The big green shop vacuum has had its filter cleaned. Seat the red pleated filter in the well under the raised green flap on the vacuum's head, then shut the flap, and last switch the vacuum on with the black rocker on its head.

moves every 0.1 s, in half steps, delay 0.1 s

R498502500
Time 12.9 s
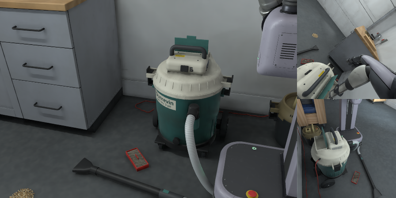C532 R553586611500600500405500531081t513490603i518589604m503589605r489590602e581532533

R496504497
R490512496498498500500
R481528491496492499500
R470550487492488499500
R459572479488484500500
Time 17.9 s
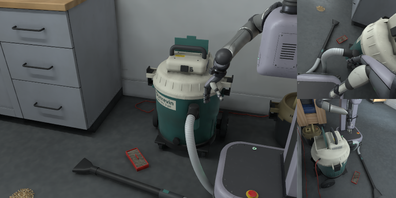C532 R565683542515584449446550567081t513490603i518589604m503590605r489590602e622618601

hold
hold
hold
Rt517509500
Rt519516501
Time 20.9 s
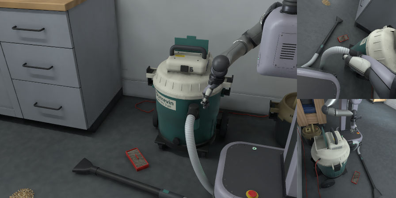C532 R564686534527589462441546566008t544568572i518589604m503590605r489590602e614633593

R498502498e522512492
Re524518488
hold
hold
R498502500
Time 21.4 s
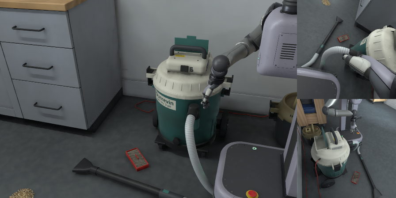C532 R564686534527589462441546566009t544568572i518589604m503590605r489590602e617636591

hold
hold
hold
R498508500
R498514500t500501499e508508501
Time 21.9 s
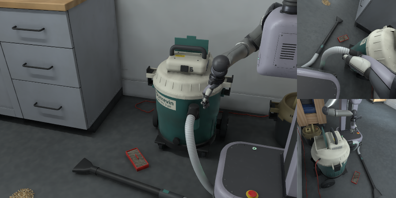C532 R564686534527589462441546566009t544568572i518589604m503590605r489590602e617636591

R498522500e508516501
R498528498t499500500e508526503
R498534498t500500501e505530505
R498542498e505538505
R498550500e505542505
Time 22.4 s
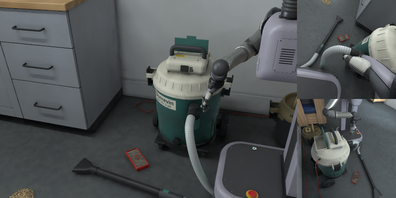C532 R564692534527589462441546566008t543569572i518589604m503590605r489590602e617641590

R500558500e508546503
R500564500t500500499e508548503
R498564500e508548503
R498558500e506546503
R498552500t501500500e506544503
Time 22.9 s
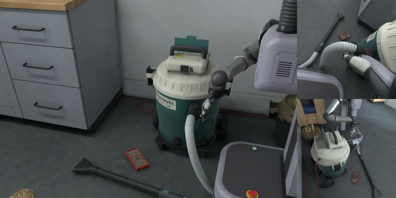C532 R564705534527589462441546566008t543569572i518589604m503590605r489590602e618652590

R498550500e506544503
R498550500e506544503
R498550500e504544503
R498550498e504544503
R498550498e504544503
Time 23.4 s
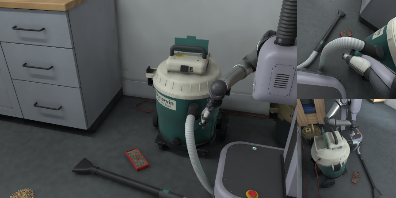C532 R564716534527589462441546566008t545569572i518589604m503590605r489590602e618663590

R498548500e504544503
R498548500t499500500e505544505
R500552500e505544505
R500552500e504546503
R498554500e504548503
